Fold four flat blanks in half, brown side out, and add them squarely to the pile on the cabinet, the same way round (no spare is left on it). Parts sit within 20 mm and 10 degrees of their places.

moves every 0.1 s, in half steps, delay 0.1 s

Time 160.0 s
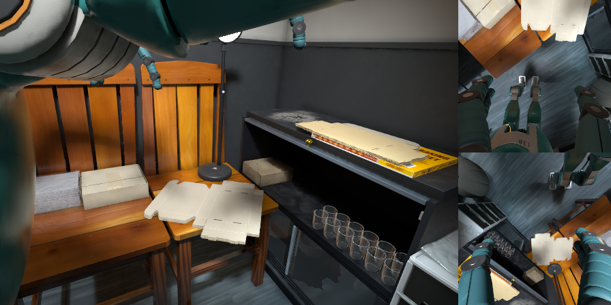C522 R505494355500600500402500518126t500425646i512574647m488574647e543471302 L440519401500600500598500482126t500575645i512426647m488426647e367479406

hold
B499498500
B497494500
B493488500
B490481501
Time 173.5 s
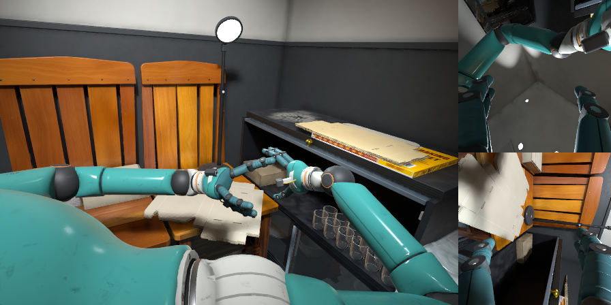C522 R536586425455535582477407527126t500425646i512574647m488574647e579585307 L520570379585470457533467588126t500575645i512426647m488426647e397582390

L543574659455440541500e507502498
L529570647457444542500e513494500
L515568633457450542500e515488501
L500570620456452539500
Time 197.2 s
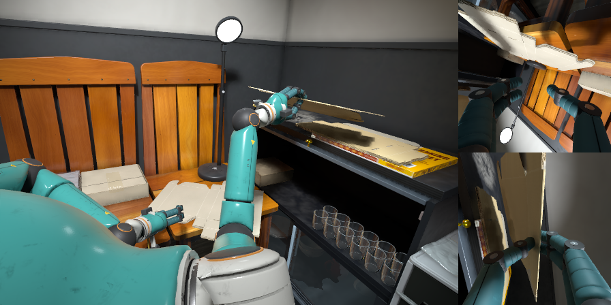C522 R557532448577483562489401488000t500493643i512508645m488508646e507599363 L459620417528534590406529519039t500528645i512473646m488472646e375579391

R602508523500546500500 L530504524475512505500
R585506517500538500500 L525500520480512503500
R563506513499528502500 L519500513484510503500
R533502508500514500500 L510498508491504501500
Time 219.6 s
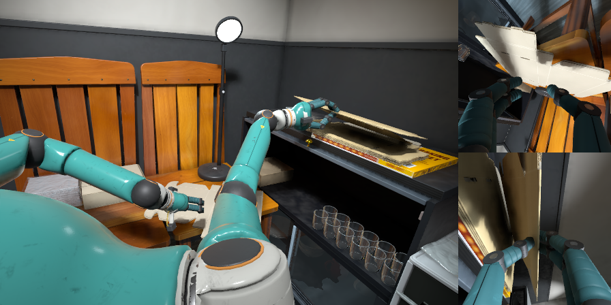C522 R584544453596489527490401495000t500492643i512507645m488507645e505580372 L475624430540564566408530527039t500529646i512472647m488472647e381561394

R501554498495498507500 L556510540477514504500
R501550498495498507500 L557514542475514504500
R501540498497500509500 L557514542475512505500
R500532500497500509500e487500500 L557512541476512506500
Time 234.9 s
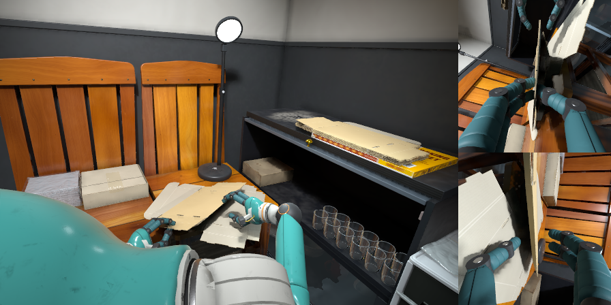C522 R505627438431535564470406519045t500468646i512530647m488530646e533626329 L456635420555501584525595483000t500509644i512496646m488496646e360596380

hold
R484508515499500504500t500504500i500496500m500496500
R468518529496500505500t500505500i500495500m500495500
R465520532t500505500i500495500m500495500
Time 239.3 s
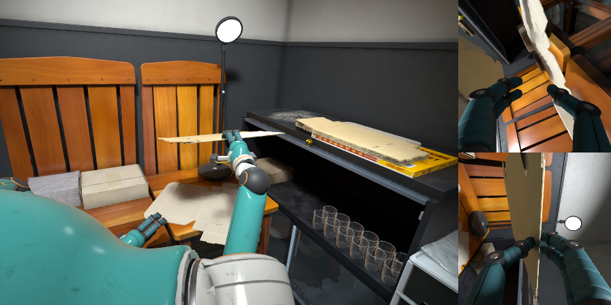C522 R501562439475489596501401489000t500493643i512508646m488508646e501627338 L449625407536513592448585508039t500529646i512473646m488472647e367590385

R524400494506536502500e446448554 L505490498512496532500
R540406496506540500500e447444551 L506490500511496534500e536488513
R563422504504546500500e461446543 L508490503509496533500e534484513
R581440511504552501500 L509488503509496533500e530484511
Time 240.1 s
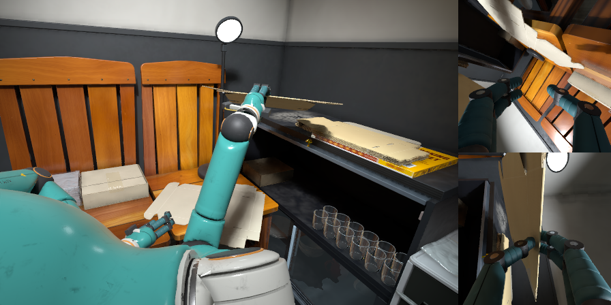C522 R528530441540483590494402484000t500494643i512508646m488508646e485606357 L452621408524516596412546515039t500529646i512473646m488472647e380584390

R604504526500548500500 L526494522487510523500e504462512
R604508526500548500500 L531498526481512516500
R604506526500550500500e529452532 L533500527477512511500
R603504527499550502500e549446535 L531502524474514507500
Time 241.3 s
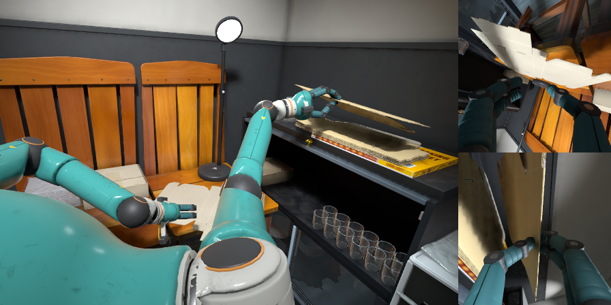C522 R583532453595484526486401493000t500494643i512508646m488508646e508575373 L468622420536553577407530523039t500529646i512473646m488472647e378567394

R500502500 L502500501
R500516500499500502500 L513502511493502502500
R500532500499500504500 L528506523488506504500
R503548499496498505500 L542508535483510505500e522478504
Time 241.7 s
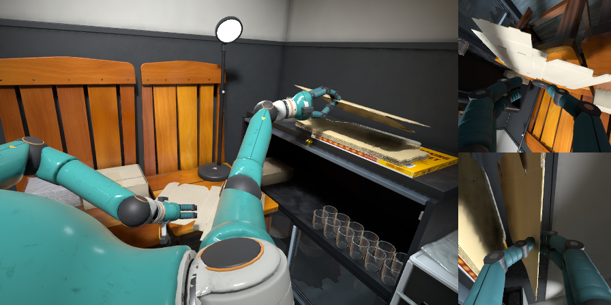C522 R583534453595485527486401493000t500494643i512508646m488508646e508575373 L469622421536555575407530523039t500529646i512473646m488472647e379566394

R503560499495498507500 L550512542477512504500e528476504
R501562498497498508500 L554512545475512505500e537478503
R501562498497498509500 L555512548475514505500e544482501
R503558499495498509500m500483491 L557512547477514504500e551486500
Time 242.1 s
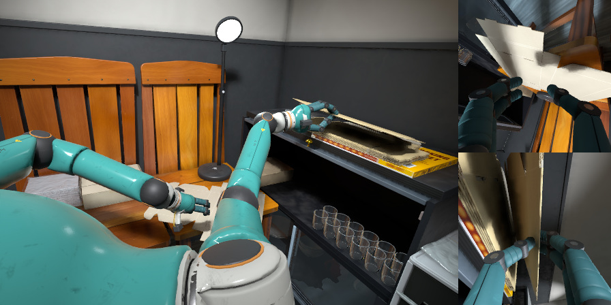C522 R583546452595490528491400496000t500494643i512508646m488508646e507582371 L479625430540567563408530526039t500529646i512473646m488472647e385562395

R501550498495498507500 L555512546477512504500
R501544498495500507500 L554514545475512505500
R501534498495500509500 L554512545477512504500
R500526500497500509500 L547510541482510504500
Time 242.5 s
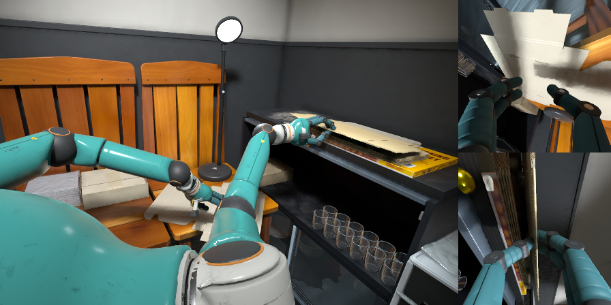C522 R584557452595497530497400499000t500493644i512507645m488508645e505587369 L492628440542579545410532529039t500529646i512473646m488472647e399560394

R499518502497500508500 L536508530486508503500
L520504516491506501500
R500504500i500485492m500485493
hold
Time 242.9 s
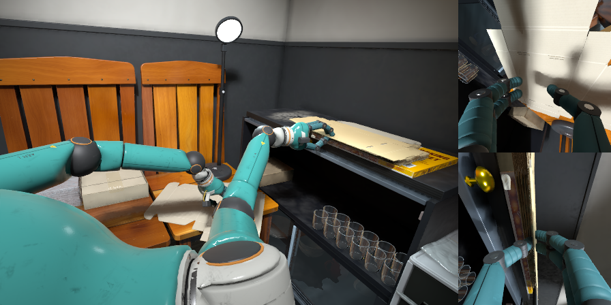C522 R584562452595503530502400502000t500492644i512507645m488507645e505588369 L500630446543584533411534531039t500529646i512473646m488472647e411564391

hold
Rt500514493i500488494m500488494 L499500502
Rt500505498i500495498m500495498
R500500500t500499500i500501500m500501500
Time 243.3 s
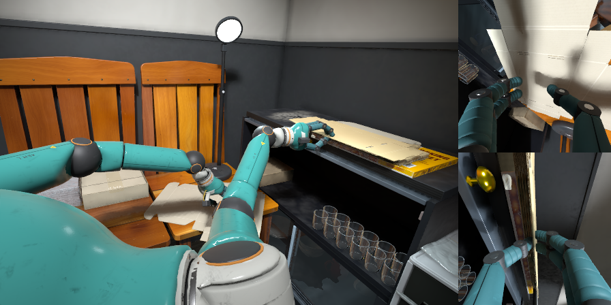C522 R584562452595503530502400502000t500492644i512507645m488507645e505588369 L500630446543584533411534531039t500529646i512473646m488472647e411565391

Rt500498500i500502500m500502500
Rt500497500i500503500m500503500
Rt500496500i500504500m500504500
Rt500488501i500512501m500512501
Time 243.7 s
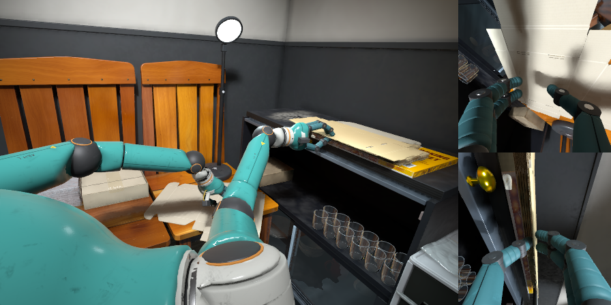C522 R584562452595503530502400502003t500490644i512510645m488509645e505588369 L500630446543584533411534531039t500529646i512473646m488472647e411565391

Rt500484501i500516501m500516501
Rt500487501i500514501m500514501
Rt500492500
hold
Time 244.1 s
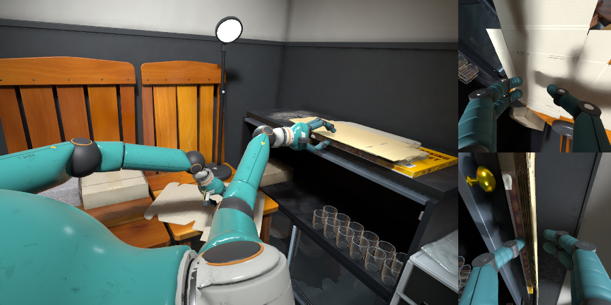C522 R584562452595503530502400502032t500475646i512524646m488524646e505588369 L500630446543584533411534531039t500529646i512473646m488472647e411565391

hold
R498500499m500501500 L501504498
R481498489505500504500 L498526493500502500500
R459496478514500509500 L495550485500504500500
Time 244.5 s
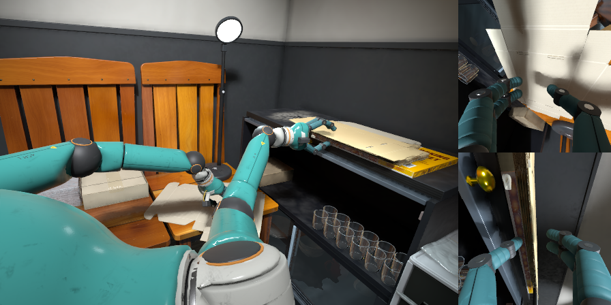C522 R583562452595503530503400501039t500471645i512527647m488527646e504588369 L500631446543584533411534531039t500529646i512473646m488472647e411565391

R460494475534500519500e452514493 L495554483500504500500
R472492477553500528500 L499542487500504500500
R487492482566500535500 L500530489
R500492487573502540500 L500520494
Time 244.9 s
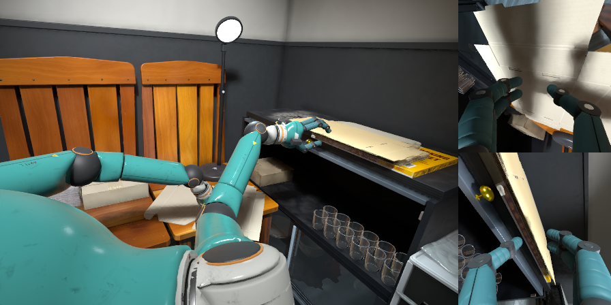C522 R576561447594510532520406471039t500471645i512527647m488527646e495591368 L499641443544584531412534534039t500529646i512473646m488472647e411570390

R507494492576502543500 L501512492
R507498492578500544500 L500504489e497492501
R507498492578500542500 L500502487
R507496492575500540500 L501502485
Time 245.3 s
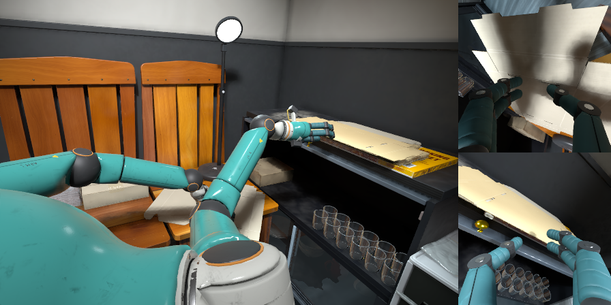C522 R577560445589519541545449427039t500471645i512527647m488528646e492589368 L500643441544584531412533534039t500528646i512473646m488472647e410571390

R505498493548500526500 L501502481
L501500475
L502500473
L503500474
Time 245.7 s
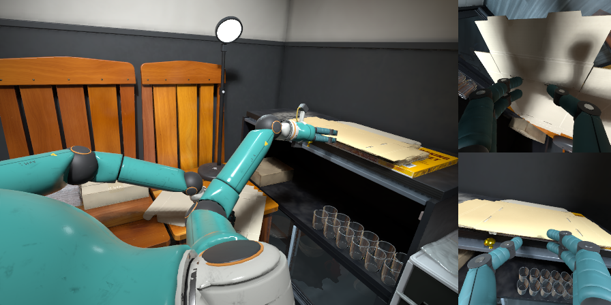C522 R577559444586520547550479416039t500471645i512527647m488528646e490589367 L500643436544584531412533534039t500528646i512473646m488472647e409570391

L503500474t500501500
R502500501500500500500 L502502473
L500502483
R500500500
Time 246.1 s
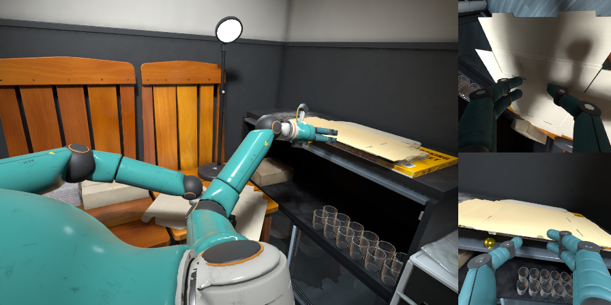C522 R578560444586520547550479416039t500471645i512527647m488528646e490589367 L500643430544584531412533534039t500529646i512473646m488472647e407569391

hold
hold
R512502509
R526502516
R532502518
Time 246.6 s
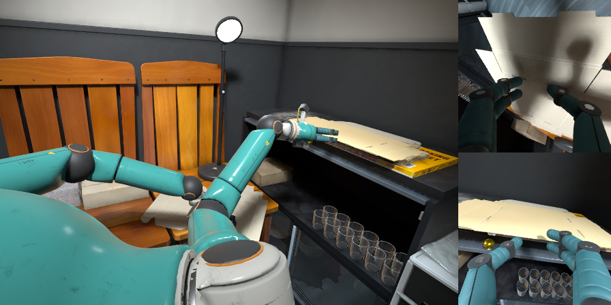C522 R579560445586520546550479416039t500471645i512527647m488528646e491589367 L500643430544584531412533534039t500529645i512473646m488472647e407569391

R530500516
R527500514
R524500511 Lt500501500
R516500508
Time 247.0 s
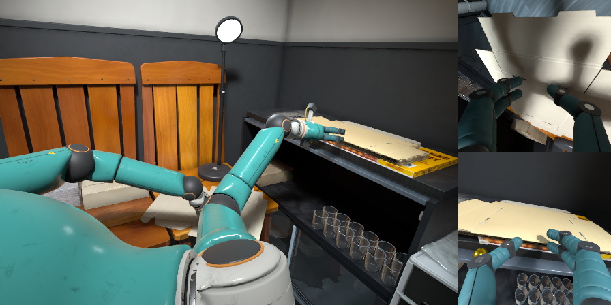C522 R586560449586520546550479416039t500471645i512527647m488528646e497586369 L500643430544584531412533534039t500529645i512473646m488472647e407569391

R509500505
R494498498
R481496489e475502499
R463492480
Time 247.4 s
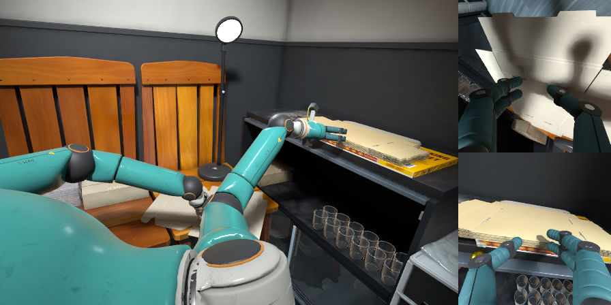C522 R586559449586520546550479416039t500471645i512527647m488528646e498585370 L500643430544584531412533534039t500529645i512473646m488472647e407569391

R455490479
R470494484
hold
hold
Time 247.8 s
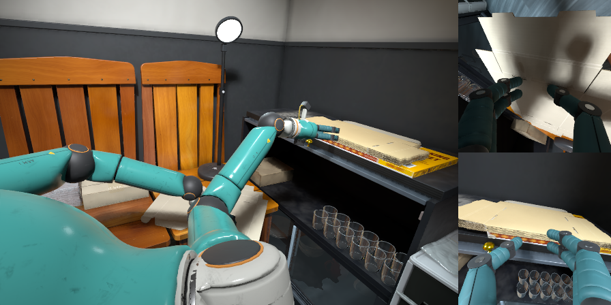C522 R579558445586520547550479416039t500471645i512527647m488528646e491587368 L500643430544584531412533534039t500529645i512473646m488472647e407569392

hold
R494504498495490492500 L502484501e499484502
R489510496489478483500 L501470498502500501500e499474504
R484516492486468475500 L494474487514506509500
R481516489484462468500 L487488472524510522500
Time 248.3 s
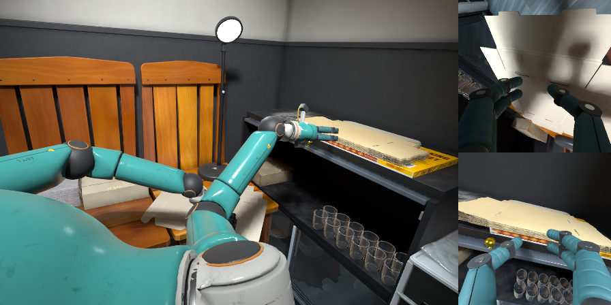C522 R578559445583517553555472422039t500471645i512527647m488528646e489591366 L500640430544584532412533534040t500529645i512473646m488472647e407566392

R479516488481458465500 L486494457534516530500
R481512487481458465500e555576456 L485492448542520537500t500499500
R481514489480458467500e572572454 L482492446547520539500
R480516490480458467500 L482492446547518539500
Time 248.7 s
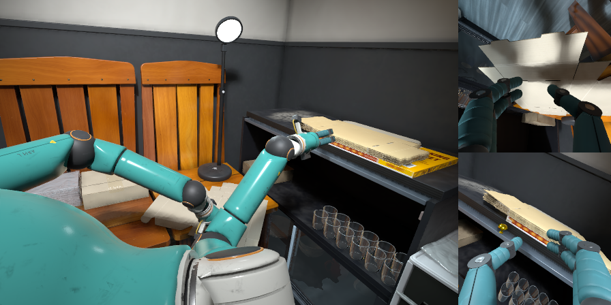C522 R573562442567507574566448446039t500471645i512527647m488528646e495607358 L497638421531582548413504549040t500529645i512473646m488472647e411559391

R479516492481458465500 L482494446547520539500
R482514491483458466500 L483494447547520539500e569480468
R480516490480456467500 L485498449547518541500
R480520490480456467500 L487500455547518541500
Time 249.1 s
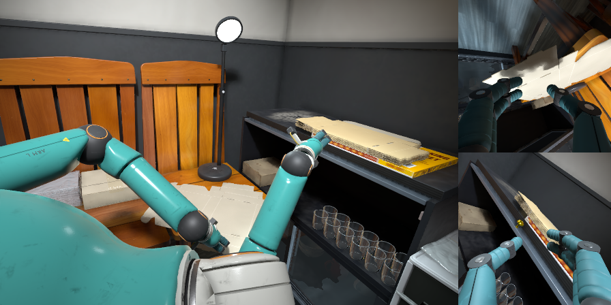C522 R568565441542504591561425475039t500471645i512527647m488528646e513618348 L492636410518567572427460555039t500529645i512473647m488472647e424554386

R478520490482456468500 L489506460547520541500
R476520489482458468500 L495512466547520539500
R476520489483458466500 L502520473547520539500
R474522488483456466500 L507528481545518540500
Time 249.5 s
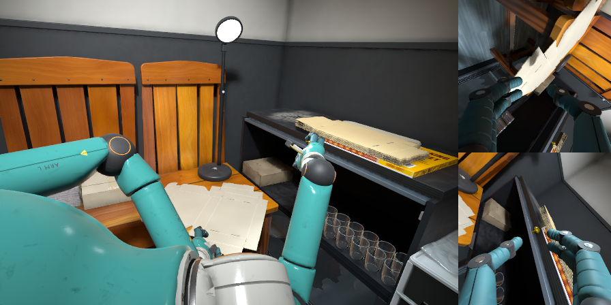C522 R561569438513510599543410504039t500471645i512527647m488528646e534620337 L490636402514542590453423543039t500528645i512473647m488472647e440557376

R472524490482456468500e566476471 L518538492546518538500
R468526488484456468500e553474479 L525544503546520538500e521592455
R459530485488456468500e544480480 L529546515542518535500e495600473
R450534479490456469500e533486480 L526542529534516530500e484590481
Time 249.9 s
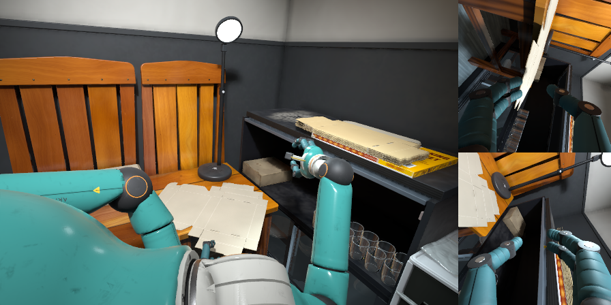C522 R554575436485523596514404525039t500471645i512527647m488528646e548616330 L494643400520513597484402516039t500528645i512473647m488472647e449573364

R441540476495456473500 L520526537521510518500e478560496
R436542476498460478500 L513512545e477532511
R447540482500470483500 L508506541e480516514
R460528487500478487500 L506502530e485508512
